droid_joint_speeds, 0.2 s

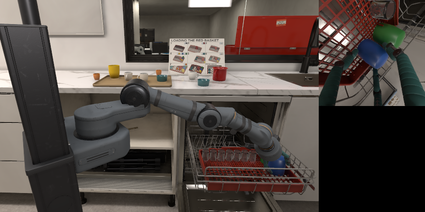R joints 3 32 101 17 33 38 -45, 821 -306 377, 67 -3 -74, 39 86 32, 87. Torso joints 593. Base. Camera -113 -624 958, 55 77 -33, 81 -58 0

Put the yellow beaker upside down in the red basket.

[-0.18, 0.23, -0.11, 0.05, -0.06, 0.08, 0.00, 0.32, 0.000, 0.000, 0.000, 0.00]
